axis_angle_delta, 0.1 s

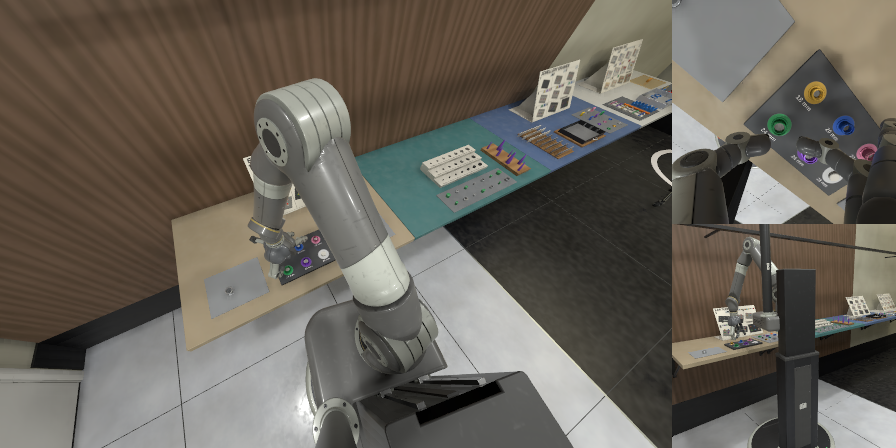R 425 221 71, 2 -1 -100, 81 -58 2, 30, tips 0 -28 158, 30 122 159, 0 25 160, -30 123 159. Base. Camera 9 137 871, 55 -16 -82, -28 -96 0

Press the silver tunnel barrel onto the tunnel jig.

position: -0.5 4.8 0.0; rotation: -0.01 0.00 -1.00 1.0; gripper: 3.0; thumb: 0.0 0.0 0.0; index: 0.0 0.2 -0.1; middle: 0.0 0.0 0.0; ring: 0.0 0.2 -0.1
